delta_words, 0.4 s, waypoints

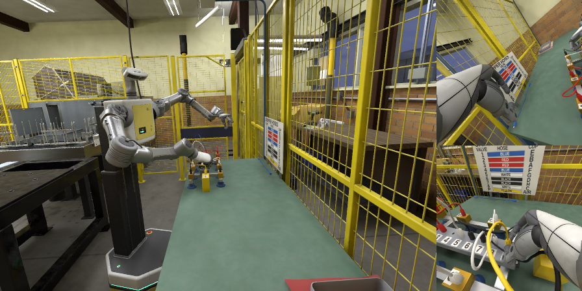R -94 420 1280, -2 82 57, 100 1 2, 2, tips 18 37 122, 19 61 123, 7 49 68, -11 46 60. L 75 257 1771, 28 88 -40, -51 48 71, 12, tips 16 -31 122, 18 -71 124, 7 -47 80, -11 -43 72. Base. Camera 1369, -1 22 98, 100 4 0

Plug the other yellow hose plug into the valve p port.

R down 12 tipaway 0 close 2t502522492i504480489m500499501r500500500 L right 0 tipaway 0 open 1t500500500i500500500m500500500r500501499 B500501500
